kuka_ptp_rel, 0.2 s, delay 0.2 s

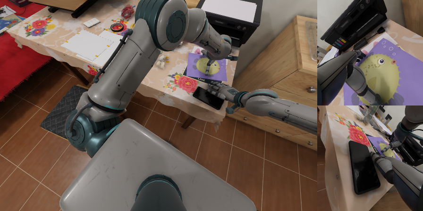R joints 134 39 30 120 -88 -18 33, 494 -79 741, 2 2 -100, 68 73 3, 28, tips 55 104 74, 27 141 92, 5 153 93, -18 143 92, -40 120 81. L joints 125 -6 21 73 -53 -43 92, 685 65 758, 0 -1 -100, -94 -34 1, 93, tips 15 35 107, 21 -124 105, 4 -129 107, -13 -126 105, -30 -119 83. Torso joints 632. Camera 99 33 1265, 35 23 -91, 55 -84 0

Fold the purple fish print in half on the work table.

R: GRIP(12.7)
R: SET_index({index_x 0.1, index_y 0.0, index_z -1.1})
R: SET_middle({middle_x -0.3, middle_y -1.2, middle_z 1.1})
L: PTP_REL {A1 -0.27, A2 0.49, A3 0.47, A4 -0.94, A5 0.78, A6 -1.02, A7 -1.19}
L: SET_thumb({thumb_x -0.2, thumb_y -1.1, thumb_z 0.5})
L: SET_index({index_x 0.0, index_y 7.8, index_z 4.2})
L: SET_middle({middle_x -0.1, middle_y 5.6, middle_z 3.6})
L: SET_ring({ring_x 0.0, ring_y 7.3, ring_z 4.9})
L: SET_little({little_x -0.5, little_y 8.8, little_z 6.5})
